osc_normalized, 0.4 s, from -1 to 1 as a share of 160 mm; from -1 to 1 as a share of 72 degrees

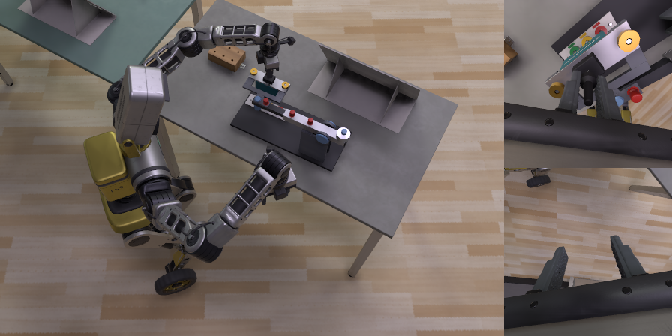R 379 -360 429, 0 0 -100, 100 0 0, 59. L 581 176 269, 0 0 -100, -17 -99 0, 21. Base. Camera 117 -895 1826, 15 42 -90, 93 -36 -1

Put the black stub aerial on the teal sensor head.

[0.000, 0.000, 0.000, 0.000, 0.000, 0.000, -0.08, 0.002, -0.002, -0.068, 0.005, -0.003, 0.001, 1.00, 0.000, 0.000, 0.000]
